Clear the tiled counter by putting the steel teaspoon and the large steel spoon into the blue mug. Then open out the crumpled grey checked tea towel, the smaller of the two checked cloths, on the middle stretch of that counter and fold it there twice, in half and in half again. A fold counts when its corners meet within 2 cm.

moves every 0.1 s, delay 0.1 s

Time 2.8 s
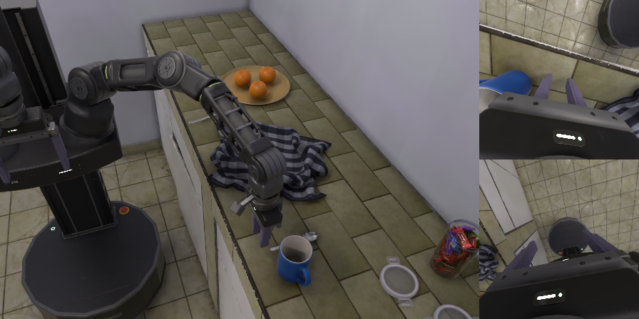C544 R391656400500600500406500465110e312583429 L518714398500600500461500592034e464628461

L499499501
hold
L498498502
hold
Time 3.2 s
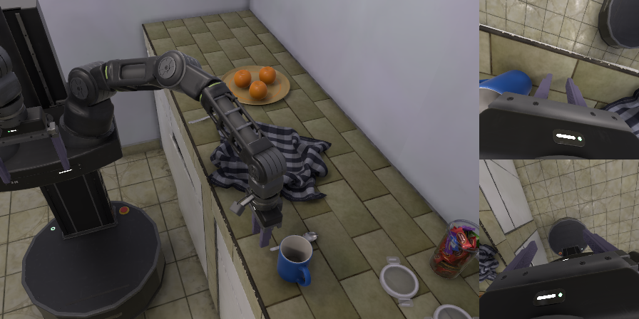C544 R391656399500600500406500465110e312583429 L518715398500600500461500592034e464628461

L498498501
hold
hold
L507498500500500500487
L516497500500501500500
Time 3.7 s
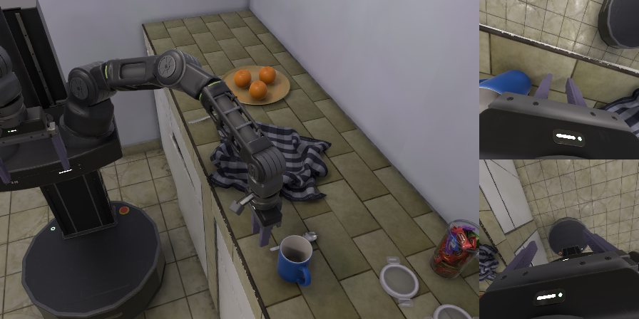C544 R391656399500600500406500465110e312583429 L517714398500600500461500592034e464628462

L520498500501502496500
L520499499503503492500
L521498497504505488500
L521499497505505486500
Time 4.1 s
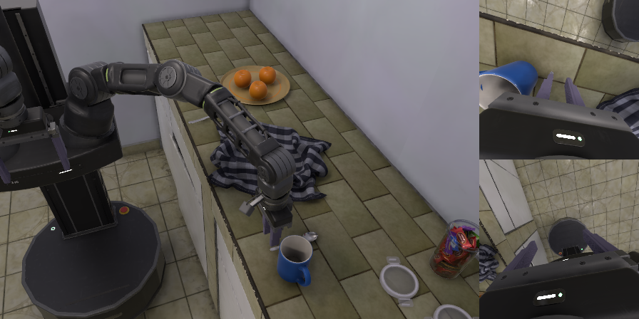C544 R391656399500600500406500465110e312583429 L527714398508600503464500593021e463633456

L517502498504504488500
L510505498502503492500
L504503499501502496500
L501501500
